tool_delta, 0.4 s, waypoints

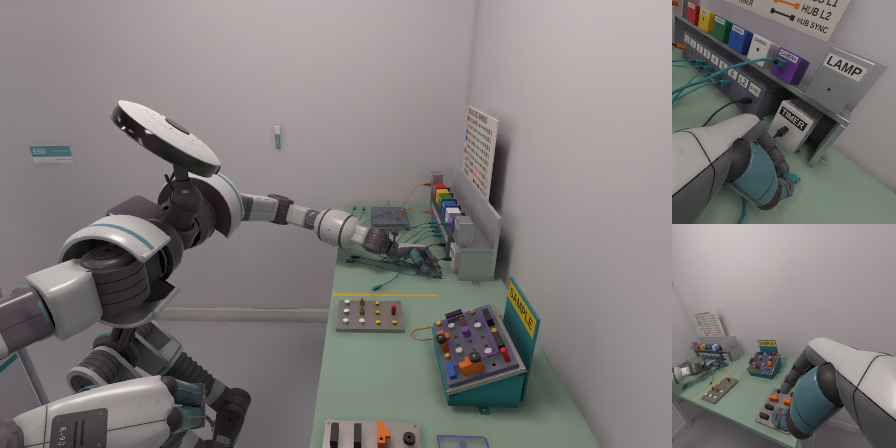R -208 379 347, 5 71 70, 99 -13 7, 13, tips 22 34 153, 23 81 155, 8 54 93. L 344 770 1293, 58 56 -59, -70 -4 -72, 0, tips 22 -44 152, 24 -72 154, 9 -55 79. Base. Camera 786, -1 40 92, 100 4 0

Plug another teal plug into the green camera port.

R500500500500500500501t500500500i500500500m500500500 L496500489500500500500t500489497i502511497m500500500
